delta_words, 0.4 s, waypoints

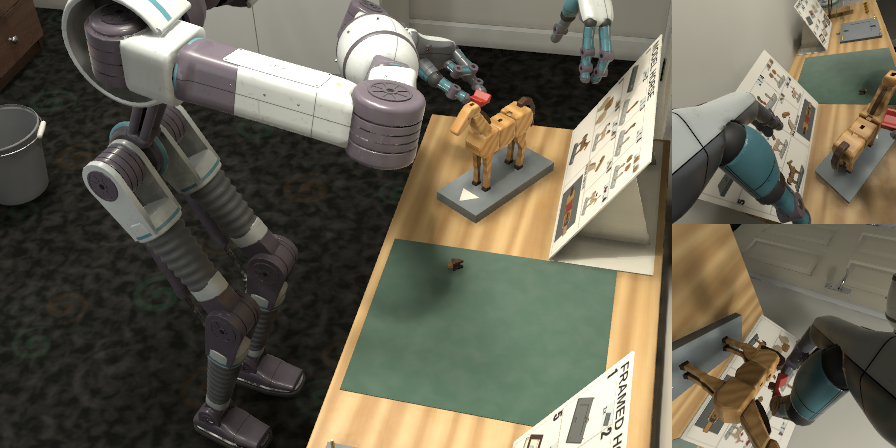R 190 1080 1599, 63 39 -67, 65 19 73, 19, tips 22 30 153, 23 84 155, 9 56 79. L 398 1042 1650, -23 97 -1, -29 -6 96, 119, tips 21 14 152, 30 -130 154, 6 -130 154. Camera 1290, -5 66 75, 100 7 0

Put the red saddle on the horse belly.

R right 37 down 14 near 16 tipaway 6 cw 10 tipright 13 close 16t501511498i502488497m500499501 L near 1t500500500
